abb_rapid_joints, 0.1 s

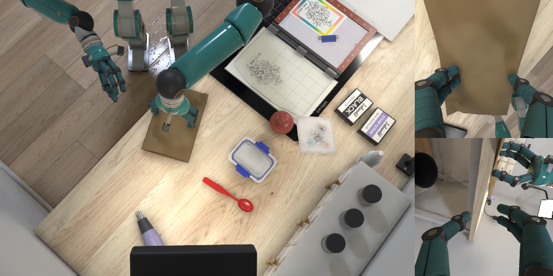R joints 28 38 -31 124 -28 -33 39, 526 -104 765, 91 39 -13, -1 34 94, 45, tips 0 -31 146, 12 31 147, -12 31 146. L joints 108 36 -72 67 -96 88 -56, 611 58 767, 0 0 -100, -33 -94 0, 85, tips 0 52 145, 12 -51 147, -12 -49 147. Torso joints 356. Camera 1041 71 1995, -28 6 -96, 8 100 4
T_ROB_R: MoveAbsJ [28.1,38.4,-30.5,124.0,-28.3,-33.0,39.1], vmax, fine, tool0;
T_ROB_R: g_MoveTo 44.5;
T_ROB_R: Set_thumb [0.0,-31.1,145.9];
T_ROB_R: Set_index [11.5,30.5,146.7];
T_ROB_R: Set_middle [-11.5,30.5,146.5];
T_ROB_L: MoveAbsJ [107.6,36.3,-71.5,66.6,-95.8,87.6,-56.1], vmax, fine, tool0;
T_ROB_L: g_MoveTo 84.9;
T_ROB_L: Set_thumb [0.0,51.9,145.1];
T_ROB_L: Set_index [11.5,-50.7,146.9];
T_ROB_L: Set_middle [-11.5,-49.5,146.9];
Set_torso [355.7];

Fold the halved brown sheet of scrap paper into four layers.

T_ROB_R: MoveAbsJ [28.0,37.7,-29.3,123.7,-25.1,-32.5,41.5], vmax, fine, tool0;
T_ROB_R: g_MoveTo 44.7;
T_ROB_R: Set_thumb [0.0,-31.2,145.8];
T_ROB_R: Set_index [11.5,30.6,146.6];
T_ROB_R: Set_middle [-11.5,30.6,146.4];
T_ROB_L: MoveAbsJ [107.6,35.0,-71.7,64.5,-95.1,87.0,-66.5], vmax, fine, tool0;
T_ROB_L: g_MoveTo 81.1;
T_ROB_L: Set_thumb [0.0,51.8,145.0];
T_ROB_L: Set_index [11.5,-46.1,148.3];
T_ROB_L: Set_middle [-11.5,-48.0,147.1];
